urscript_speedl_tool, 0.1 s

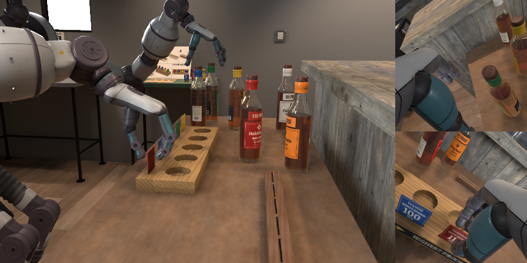R -110 258 813, 9 100 -3, 99 -10 -13, 27, tips 21 34 153, 30 81 154, 6 81 154. L 30 97 1534, 0 100 0, -100 0 1, 119, tips 21 14 152, 30 -130 154, 6 -130 154. Camera 335, 0 25 97, 100 0 0

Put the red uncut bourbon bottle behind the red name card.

speedl(in_tool([0.000, 0.000, 0.000, 0.00, 0.00, 0.00]), a=5) # right
rq_move(191) # right
set_thumb([0.000, 0.000, 0.000]) # right
set_index([0.000, 0.000, 0.000]) # right
set_middle([0.000, 0.000, 0.000]) # right
speedl(in_tool([0.000, 0.000, 0.000, 0.00, 0.00, 0.00]), a=5) # left
rq_move(0) # left
set_thumb([0.000, 0.000, 0.000]) # left
set_index([0.000, 0.000, 0.000]) # left
set_middle([0.000, 0.000, 0.000]) # left
